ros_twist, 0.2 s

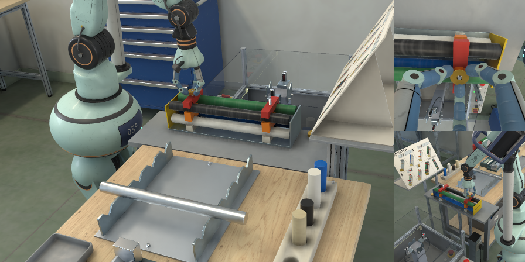R 346 12 1032, 0 0 -100, -88 47 0, 24, tips 0 -20 146, 18 9 146, -17 10 146. Base. Camera 1012 -1211 1687, -41 76 -50, 90 42 -11

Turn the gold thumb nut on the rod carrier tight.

twist: {linear: {x: 0.000, y: 0.000, z: 0.000}, angular: {x: 0.00, y: 0.00, z: -2.08}}
gripper: {position: 0.009}
thumb: {thumb_x: 0.000, thumb_y: 0.006, thumb_z: -0.002}
index: {index_x: -0.010, index_y: -0.005, index_z: -0.004}
middle: {middle_x: 0.009, middle_y: -0.009, middle_z: -0.005}
cmd_vel: {linear: {x: 0.000, y: 0.000}, angular: {z: 0.00}}
